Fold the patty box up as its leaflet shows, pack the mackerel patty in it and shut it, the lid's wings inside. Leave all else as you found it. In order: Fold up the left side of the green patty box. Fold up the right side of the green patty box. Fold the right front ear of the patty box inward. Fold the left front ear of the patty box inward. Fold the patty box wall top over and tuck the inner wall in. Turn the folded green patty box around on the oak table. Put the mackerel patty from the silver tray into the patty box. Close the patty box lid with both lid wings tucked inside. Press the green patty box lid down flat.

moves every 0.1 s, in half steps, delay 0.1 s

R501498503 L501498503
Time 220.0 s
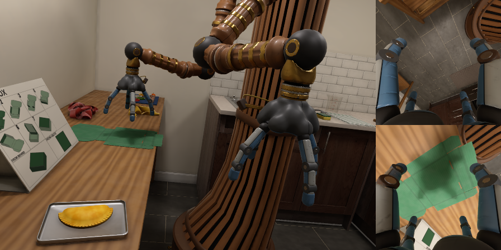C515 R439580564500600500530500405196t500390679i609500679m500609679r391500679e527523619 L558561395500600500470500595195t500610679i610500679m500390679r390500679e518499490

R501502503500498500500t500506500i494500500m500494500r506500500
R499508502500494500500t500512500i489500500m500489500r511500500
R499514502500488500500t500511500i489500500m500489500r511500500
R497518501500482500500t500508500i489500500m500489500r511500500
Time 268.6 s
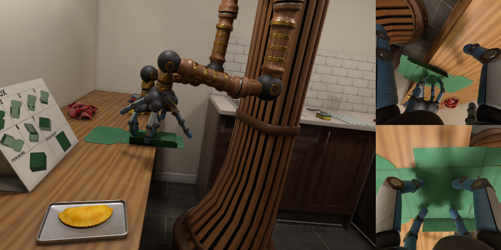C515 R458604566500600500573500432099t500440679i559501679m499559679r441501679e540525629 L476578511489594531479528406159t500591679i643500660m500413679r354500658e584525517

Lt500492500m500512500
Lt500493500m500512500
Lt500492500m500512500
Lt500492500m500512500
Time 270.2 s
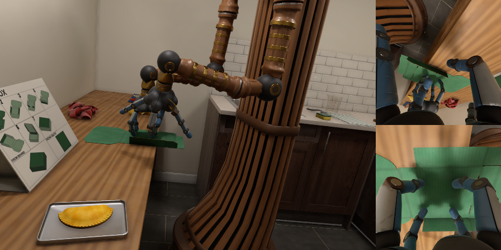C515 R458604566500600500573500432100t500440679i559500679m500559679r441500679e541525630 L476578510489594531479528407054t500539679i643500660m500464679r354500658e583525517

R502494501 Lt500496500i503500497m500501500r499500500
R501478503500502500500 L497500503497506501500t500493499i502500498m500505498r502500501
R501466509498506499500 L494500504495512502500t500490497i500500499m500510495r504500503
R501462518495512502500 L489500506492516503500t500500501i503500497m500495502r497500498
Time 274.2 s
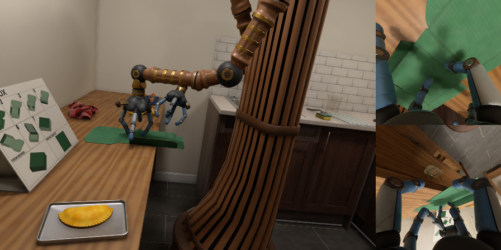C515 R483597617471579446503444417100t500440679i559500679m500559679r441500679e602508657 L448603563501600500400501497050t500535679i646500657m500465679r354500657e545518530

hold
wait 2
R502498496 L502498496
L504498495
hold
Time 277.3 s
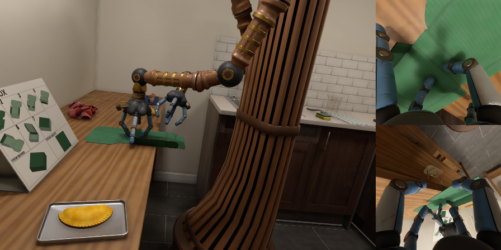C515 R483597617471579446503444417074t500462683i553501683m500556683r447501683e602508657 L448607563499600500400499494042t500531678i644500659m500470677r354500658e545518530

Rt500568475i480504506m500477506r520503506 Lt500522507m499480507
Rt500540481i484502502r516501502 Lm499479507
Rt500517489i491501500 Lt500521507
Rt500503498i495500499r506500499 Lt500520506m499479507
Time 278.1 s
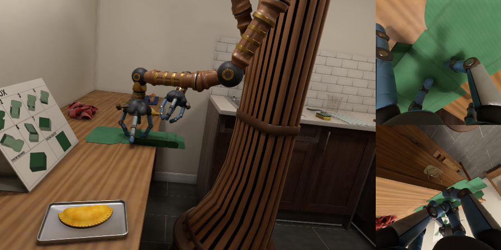C515 R483597617471579446503444417000t500524663i522503673m500531679r479502673e602508657 L448607563499600500400499495050t500537679i644500659m500466678r354500658e545518530

Ri512498469m501500464 Lt500515504
Ri509499487m501503483 Lt500514504m499479506
Ri504500495m500505494r494500497 Lt500512504
Ri502500498r497500496 Lt500511504
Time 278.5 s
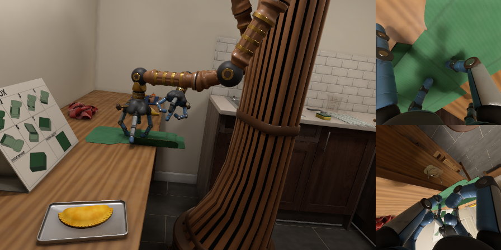C515 R483597617471579446503444417012t500500678i533500633m500532634r468500636e602508657 L447607563499600500400499495052t500538679i644500659m500466679r354500658e545518530

R499502497 Lt500510504m499479506
R499510493 L508524497t500510503
R496518488 L508520497t500509503
R494526482502498501500 L508518497t500508503
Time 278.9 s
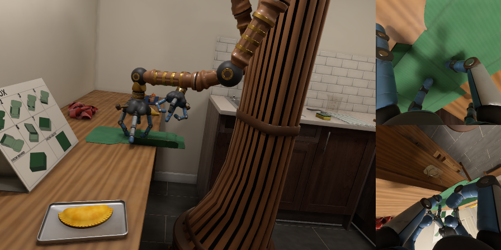C515 R482599615471579446503444417015t500500678i534500632m500534632r466500632e601509657 L447607563500600500400500495052t500537679i644500659m500465679r354500658e545518530

R493532480
R491532479500498500500 Lt500507503
R492532477500498500500 L510516496t500507503
R495530476 Lt500506503m499481506
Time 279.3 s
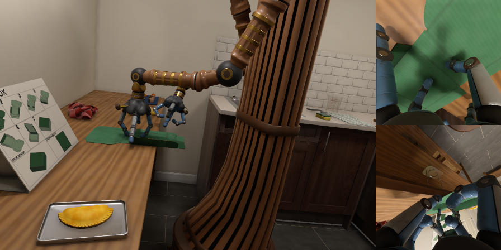C515 R480606611472579445505444417015t500500678i534500632m500534632r466500632e597511656 L447607563500600500400500495053t500537679i644500659m500464679r354500658e545518530

R496528472 Lt500505502
R495528470
R496526468 Lt500504501m499483505
R499518465 Lm500483505
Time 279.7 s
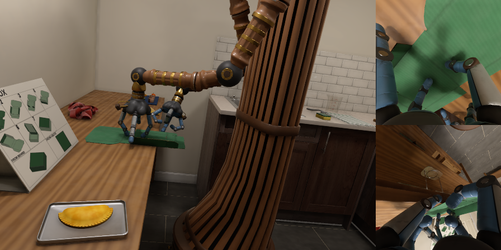C515 R479612606472579445505444417015t500500678i534500632m500534632r466500632e593513655 L447606563500600500400500495054t500537680i644500659m500463679r354500658e545518530

R501510466 Lm500484505
R503504471 Lt500503501
R505500483 Lm500485505
R504498491 Lt500502501
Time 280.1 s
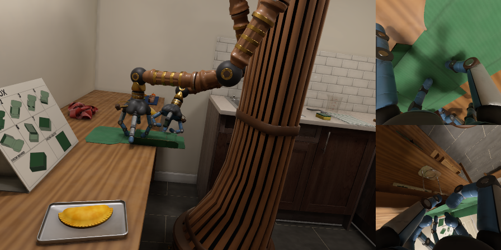C515 R479615599472579445505444417015t500500678i534500632m500534632r466500632e592514653 L447606563500600501400500495054t500537679i645500659m500463679r354500658e545518530

hold
Lt500501501m500486505
hold
R502498496 Lm500487505
R503496493 Lt500501500
R502494490 Lt500500499
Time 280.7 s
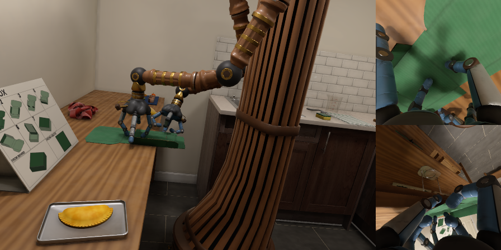C515 R479614598472579445505444417015t500500678i534500632m500534632r466500632e592514653 L447606563500600500400500495053t500536680i645500659m500463680r354500658e544518530

R502492490 Lm500488504
R501492492 Lt500499500
R502490494 Lt500499500m501488504
R502488496 Lt500498500
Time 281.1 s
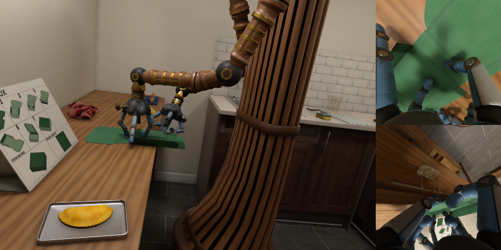C515 R479613597472579446505444417015t500500679i534500632m500534632r466500632e592514653 L447607563501600500400501495053t500536679i645500659m500464679r354500658e544518530

R501488498 Lm501489504
R501488498e505500493
R501488498 Lm501490504
R501486498t500502499 Lt500499500
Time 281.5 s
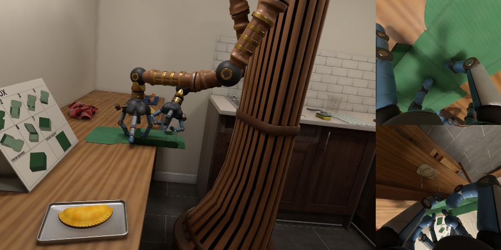C515 R479611597472579445505444417017t500498679i534500632m500534632r466500632e593514652 L447607563501600500400501494052t500535679i645500659m500463679r354500658e544518530

R501486498t500503499 L510516498m501491504
R498488499
R494488498t500505498 Lt500499500
R493488495t500503498 Lm501492504
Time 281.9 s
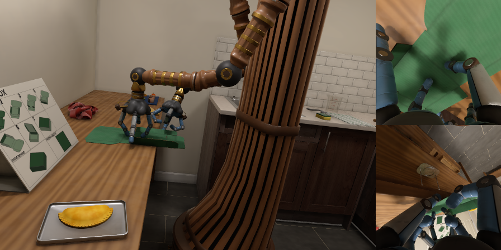C515 R479609597472579446505444417018t500497680i534500632m500534632r466500632e594514652 L447607563501600500400501494052t500535679i645500659m500464679r354500658e544518530

R495488496t500502499
R496490494t500503498 Lt500499500
R497490492t500505497
R497490492t500507496 Lm501492503
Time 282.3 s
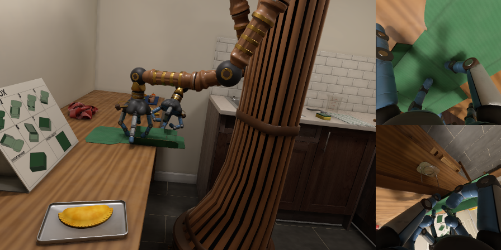C515 R478606596472579446505444417019t500496681i534500632m500534632r466500632e593514652 L447607563501600500400501494051t500535679i645500659m500464679r354500658e544518530

R495488491t500507496
R495488491t500507496 Lt500499500m501493503
R496490490 Lt500499500
R498492490t500506496
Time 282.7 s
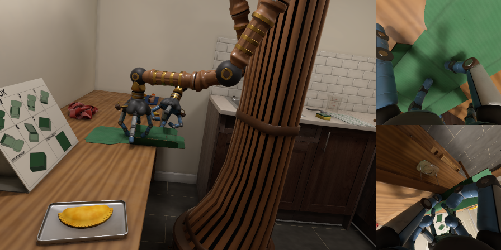C515 R477605595472579446505445417016t500499679i534500632m500534632r466500632e593514652 L447607563501600500400501494051t500535679i645500659m500464679r354500658e544518530

R498492490 Lm501494503
R498492490
R496492490
R496494488t500504498 Lm501495503
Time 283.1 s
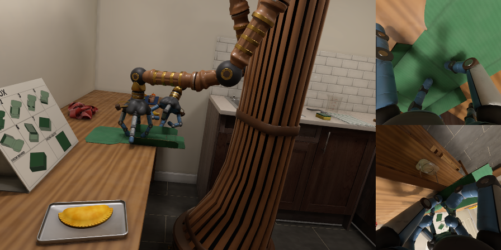C515 R475603593472579446505445417014t500502677i534500632m500534632r466500632e592515651 L447607563501600500400501494051t500535679i645500659m500464679r354500658e544518530

R496494488t500504498
R496494488
R496496488t500502499 Lm501495503
R498498488t500501500 Lm501496503
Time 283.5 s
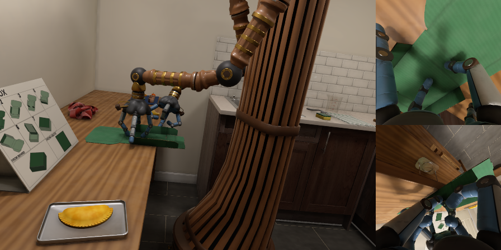C515 R474602591472579446505444417012t500503677i534500632m500534632r466500632e591515651 L447607563501600500400501494051t500535679i645500659m500464679r354500658e544518530

R498498488t500500501
R496498488t500499501
R496498488t500500499 Lm501496502
R497500486t500500499 Lt500499499
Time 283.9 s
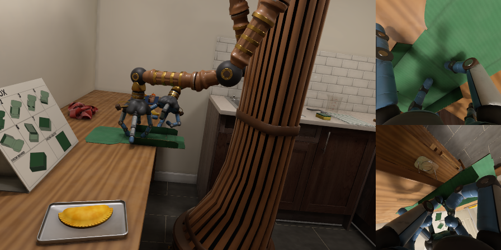C515 R474602589472579446505444417013t500502678i534500632m500534632r466500632e590516650 L447607563501600500400501494050t500535679i645500659m500465679r354500658e544518530

R497502486t500500499
R500502485t500499500
R502502486
R504504486t500501500
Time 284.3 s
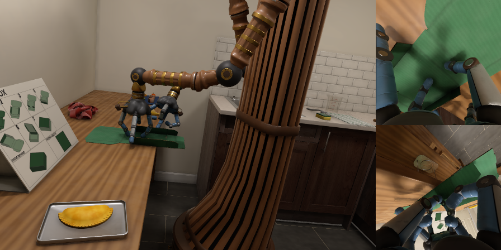C515 R473602586472579445505444417015t500500678i534500632m500534632r466500632e589516650 L448607563501600500400501494050t500534678i645500659m500465679r354500658e544518530

R504506486 Lm501496503
R505508487 Lt500500501
R505508487t500501500
R505508489
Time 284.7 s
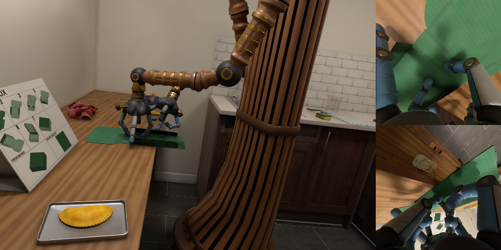C515 R473603584472579446505445417014t500501678i534500632m500534632r466500632e588517649 L448607563501600500400501495049t500534678i645500659m500465679r354500658e544518530

R505508489
R505508487500498500500t500499500 Lm501497502
R501500498500500500500t500499500 Lt500501500
R502498501
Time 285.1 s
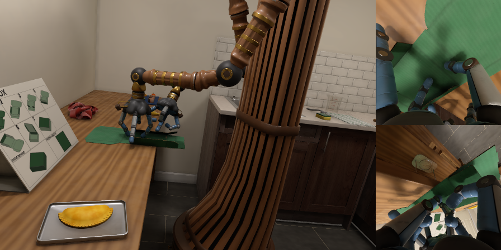C515 R473604583472579446505445417014t500501678i534500632m500534632r466500632e588517649 L448607563501600500400501494049t500534679i645500659m501465679r354500658e544518530

R503500497500500500500
Lt500501501
Rt500499501 Lm500496502
hold
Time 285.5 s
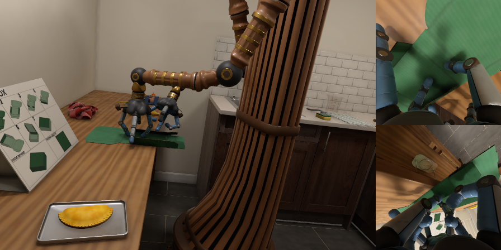C515 R473603583471579446505445417015t500500678i534500632m500534632r466500632e588517649 L448607563501600500400501495049t500534679i645500659m501465679r354500658e545518530

hold
R506498507 Lm500497502
R507492518498498499500t500498501
R510492528 Lt500502501
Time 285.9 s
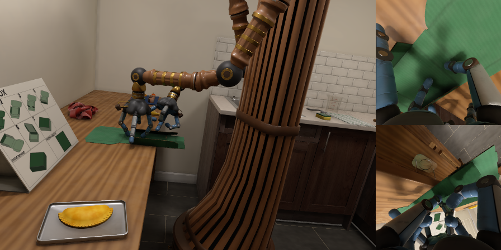C515 R473603584471579446505445417014t500501679i534500632m500534632r466500632e589516650 L448607563500600500400501495049t500534679i645500659m500465679r354500658e545518530

R512498533501498498500
R515502532t500499500
R518506529t500500499 Lt500502501m499497502
R522508525t500501499
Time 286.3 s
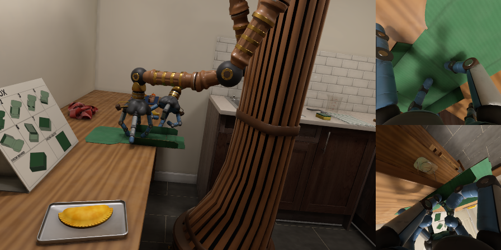C515 R475602590473579445506444417016t500499680i534500632m500534632r466500632e591515652 L448607563500600500400500495049t500534679i645500659m500465679r354500658e545518530

R524504521
R527500518
R538500518 Lt500503501
R547502513
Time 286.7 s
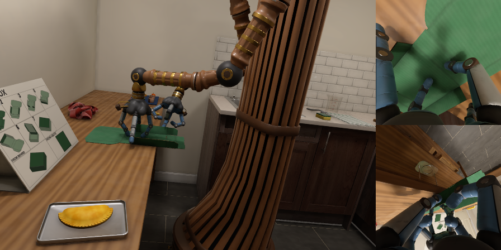C515 R480603596473579445506444417016t500500679i534500632m500534632r466500632e596513654 L448607563500600500400500495049t500534679i645500659m500465679r354500658e545518530

R550504506
R545506497 Lm499497503
R535504493e527484498
R522502494
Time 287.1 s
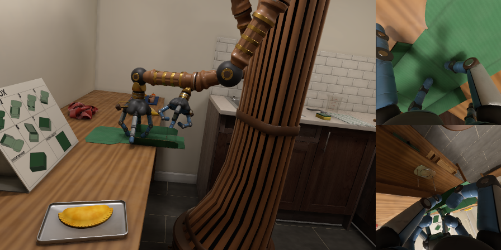C515 R490604597473579445506444417015t500500679i534500632m500534632r466500632e603508657 L448607563500600500400500495049t500535679i645500659m500465679r354500658e545518530

hold
hold
R501500498
hold
R501500498 Lm499495502
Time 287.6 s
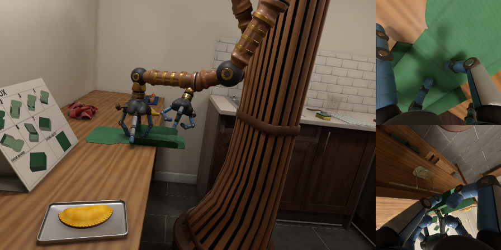C515 R493605597473579445506444417015t500500679i534500632m500534632r466500632e605507656 L448607563501600500400501495049t500535679i645500659m500466679r354500658e545518530

hold
Lm498495502
Lt500501502
hold
R501500498
Lt500498499i504500496r496500496
Li499500500r503500503
R500500500 Li489500509r511500509
Li489500509
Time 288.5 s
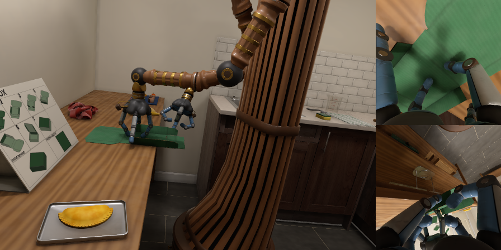C515 R493605597473579445506444417015t500500679i534500632m500534632r466500632e605507656 L448607563500600500400500495048t500533679i644500659m500465679r353500657e545518530

Li492500506r511500509
Li495500503r504500503
Lr502500502
Lr503500502
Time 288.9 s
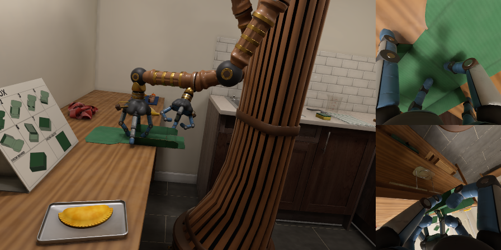C515 R493605597473579445506444417015t500500679i534500632m500534632r466500632e605507656 L448607563501600500400501495047t500532678i629500671m500465678r369500670e544518530

hold
hold
hold
hold
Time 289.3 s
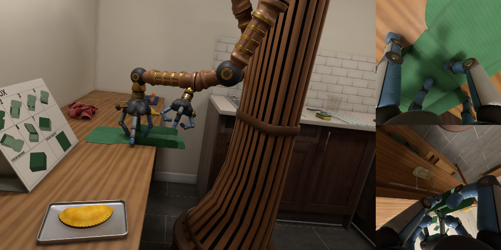C515 R493605597473579445506444417015t500500679i534500632m500534632r466500632e605507656 L448607563501600500400501495047t500532678i625500673m500465678r372500672e544518530

hold
hold
hold
L507512499
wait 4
Re495498522
Re489496541
Re487496547
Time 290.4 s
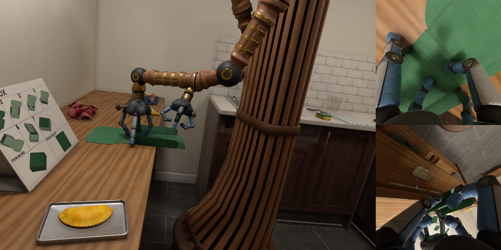C515 R493605597473579445505444417015t500500679i534500632m500534632r466500632e604507658 L448607563501600500400501495047t500532678i625500674m500465678r373500672e544518530

Re485494546 L505514498
Re485494546
Re483494545
R503500499e481494544
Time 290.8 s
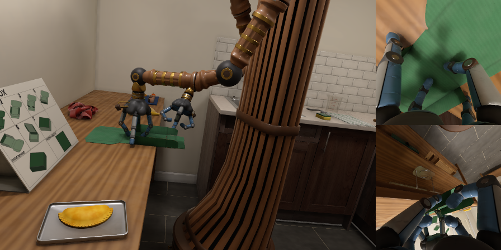C515 R493605597473579445506444417015t500500679i534500632m500534632r466500632e600506670 L448607563501600500400501495047t500532678i625500674m500465678r373500672e544518530

Re480492543
Re480494542 L507512499
Re479494541
Re477492540
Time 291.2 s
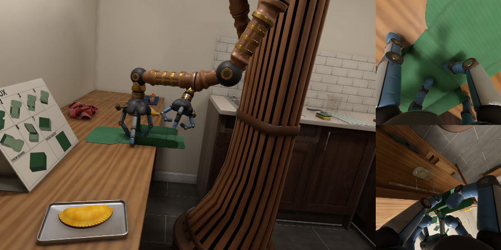C515 R493605597473579445505444417015t500500679i534500632m500534632r466500632e595504679 L448607563501600500400501495047t500532678i625500674m500465678r373500672e545518530

Re475492539
Re476492537
Re474492537
Re472492536
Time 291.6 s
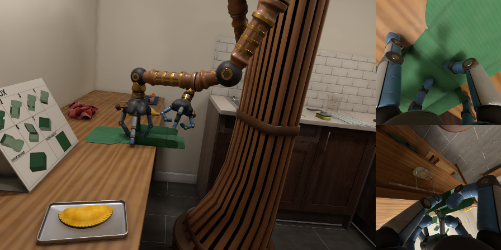C515 R493605597473579445505444417015t500500679i534500632m500534632r466500632e589503688 L448607563501600500400501495047t500532678i625500674m500465678r373500672e545518530

Re473492534
Re472492531
Re471492533
Re470492531
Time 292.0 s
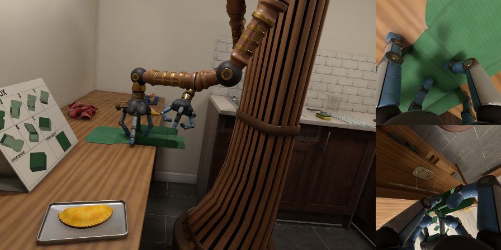C515 R493605597473579445505444417015t500500679i534500632m500534632r466500632e583501695 L448607563501600500400501495047t500532678i625500674m500465678r373500672e545518530

Re471490529
Re469490528
Re469492528
Re469492526
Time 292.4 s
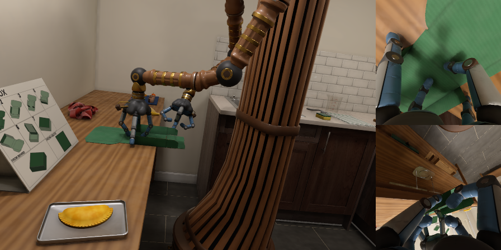C515 R493605597473579445505444417015t500500679i534500632m500534632r466500632e576499700 L448607563501600500400501495047t500532678i625500674m500465678r373500672e545518530

Re468490524
Re468490524 L505514498
Re469492522
Re470492520
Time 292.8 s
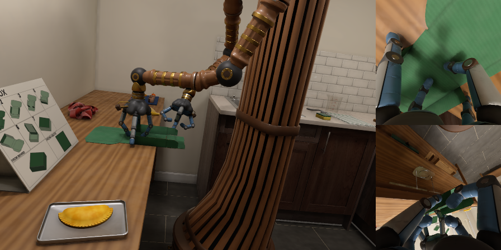C515 R493605597473579445505444417015t500500679i534500632m500534632r466500632e571498704 L448607563501600500400501495047t500532678i625500674m500465678r373500672e545518530

Re468490519
Re468490519 L507512499
Re469492517
Re470492515
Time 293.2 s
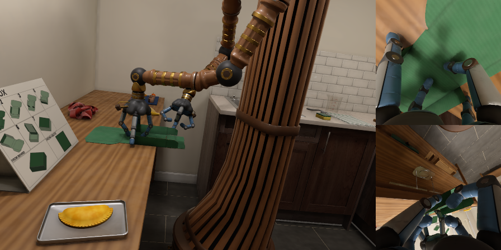C515 R493605597473579445505444417015t500500679i534500632m500534632r466500632e564496708 L448607563501600500400501495047t500532678i625500674m500465678r373500672e545518530

Re470492514
Re470492514
Re470492514
Re469492513
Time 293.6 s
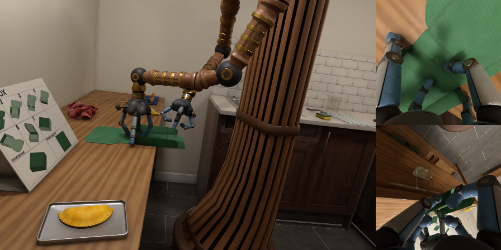C515 R493605597473579445506444417015t500500679i534500632m500534632r466500632e556494712 L448607563501600500400501495047t500532678i625500674m500465678r373500672e545518530

Re469492511
Re470492509
Re470492509
Re470492509
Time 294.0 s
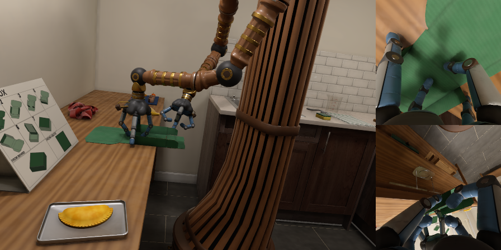C515 R493605597473579445505444417015t500500679i534500632m500534632r466500632e551493713 L448607563501600500400501495047t500532678i625500674m500465678r373500672e545518530

Re470492509
Re471492507
Re471492507
Re472492505
